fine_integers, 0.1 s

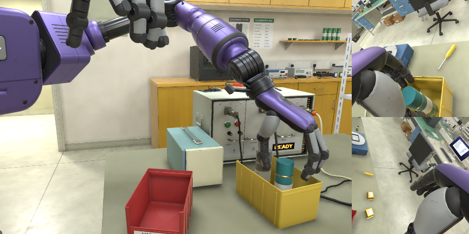R 661 56 531, 0 0 -100, 100 0 0, 168, tips 26 -18 216, 37 182 218, 7 183 219, -22 184 213, -49 181 180. L 904 519 156, 0 0 -100, -100 0 0, 88, tips 27 -25 218, 37 -139 219, 7 -139 219, -22 -140 213, -48 -144 191. Camera 1023 -310 503, -51 83 -24, 85 53 0
66059,5588,53102,22222,22203,-24,16800,2617,-1840,21622,3688,18234,21832,693,18309,21929,-2193,18379,21282,-4912,18071,18004,90435,51924,15579,22216,-22210,-14,8752,2666,-2532,21759,3654,-13878,21943,722,-13931,21929,-2167,-14013,21270,-4833,-14385,19117

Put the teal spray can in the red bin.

66077,5604,53092,22219,22202,-11,16800,2614,-1840,21622,3689,18234,21832,692,18310,21930,-2195,18379,21282,-4913,18070,18005,90454,51933,15556,22230,-22211,-17,8308,2666,-2932,21759,3654,-13478,21943,722,-13531,21929,-2167,-13613,21270,-4833,-13985,19117
